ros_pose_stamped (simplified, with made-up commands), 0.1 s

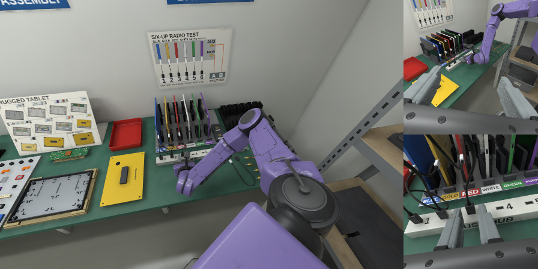R 525 -305 857, 78 -47 -41, -52 -85 -1, 27. L 384 217 1187, 13 -95 -29, -98 -8 -18, 94. Base. Head -42 47. Camera 110 -54 1534, 50 -46 -73, -67 -74 0
right_pose: {position: {x: 0.5246, y: -0.3050, z: 0.8570}, orientation: {x: 0.807, y: -0.230, z: 0.526, w: 0.143}}
right_gripper: {position: 0.0267}
left_pose: {position: {x: 0.3836, y: 0.2168, z: 1.1868}, orientation: {x: 0.554, y: -0.584, z: 0.481, w: 0.348}}
left_gripper: {position: 0.0940}
base: {forward: 0.0000, left: 0.0000, turn_left: 0.000}
head: {pan: -0.738, tilt: 0.819}

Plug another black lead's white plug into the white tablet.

right_pose: {position: {x: 0.4872, y: -0.2974, z: 0.8705}, orientation: {x: 0.799, y: -0.296, z: 0.510, w: 0.116}}
left_pose: {position: {x: 0.3831, y: 0.2168, z: 1.1869}, orientation: {x: 0.554, y: -0.584, z: 0.481, w: 0.348}}
base: {forward: 0.0003, left: 0.0000, turn_left: 0.000}
